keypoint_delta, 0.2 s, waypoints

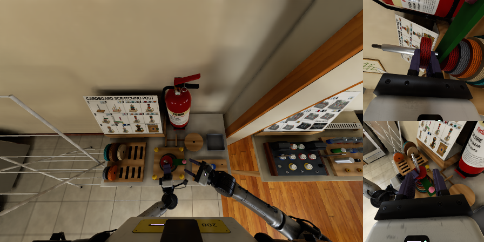R 40 632 9, -85 29 43, 45 -1 89, 42. L -85 765 8, -12 0 99, 0 100 0, 18. Base. Head 0 69. Camera 914, 0 93 36, 100 0 0

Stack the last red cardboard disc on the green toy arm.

R501499500 L501502500498517501498487501 B500500500 E501500
